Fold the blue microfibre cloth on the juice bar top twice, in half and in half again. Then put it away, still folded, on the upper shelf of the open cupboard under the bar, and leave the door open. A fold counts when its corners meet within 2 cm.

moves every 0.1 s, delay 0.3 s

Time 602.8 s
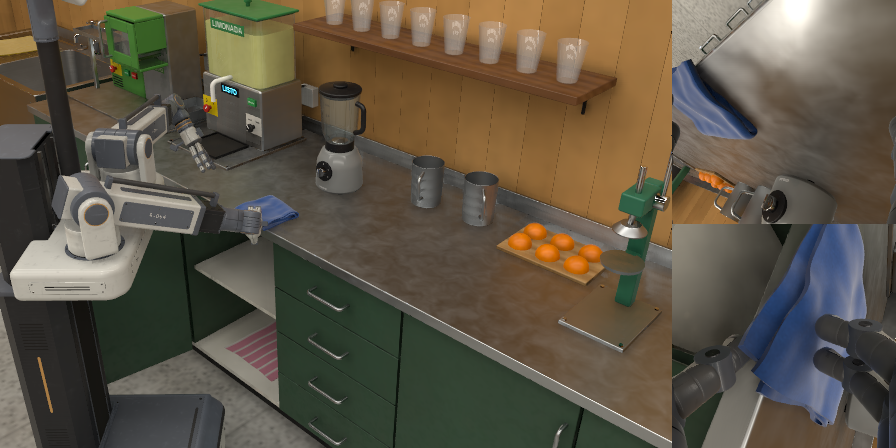C529 R435792762496551586499414551037t500472645i512527646m488526647e418750698 L388772833551579465501540592126t500576646i512426647m488426647e354721829

R497502488508501500500
R496501492508502500500
R494501497508504499500
R492501501508507499500
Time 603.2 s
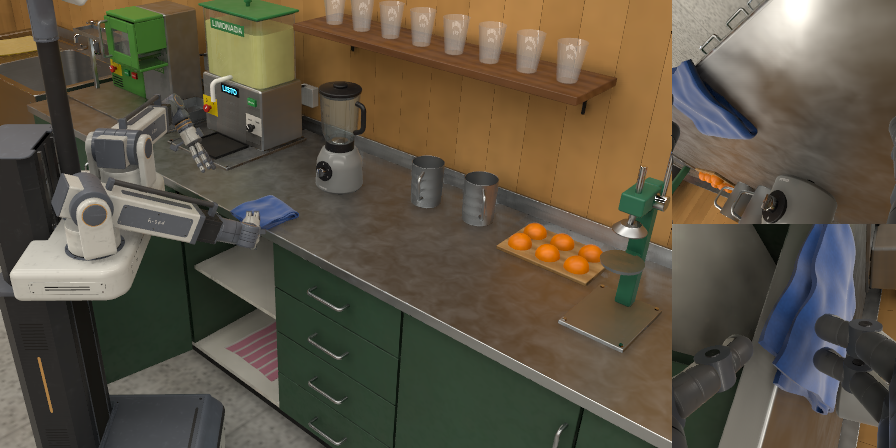C529 R434792758498542591499409542037t500472645i512527646m488526647e416754693 L388772833551579465501540592126t500576646i512426647m488426647e354721829

R490500504509508499500
R489500506509508498500
R488500508508508498500
R487500509508508499500
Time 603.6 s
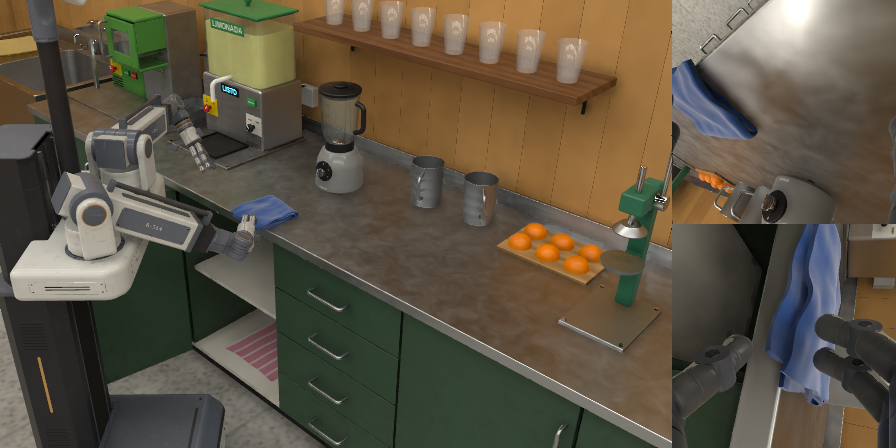C529 R431793758507529595501404529037t500472645i512527646m488526647e409761690 L388772833551579465501540592126t500576646i512426647m488426647e354721829

R487500510508508499500
R487500509508509499500
R488500508509509499500
R490501507509508498500
